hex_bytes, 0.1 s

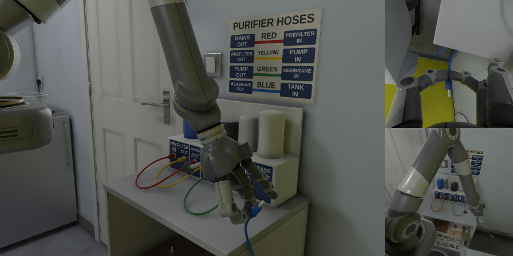R 119 316 589, 41 90 -13, 47 -8 88, 0, tips 0 -14 159, 30 102 174, 0 10 161, -30 99 175. Camera 394, 0 21 98, 100 0 0

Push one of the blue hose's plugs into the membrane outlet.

7E88C880175882668FFFA800800800800800800800800800800800800
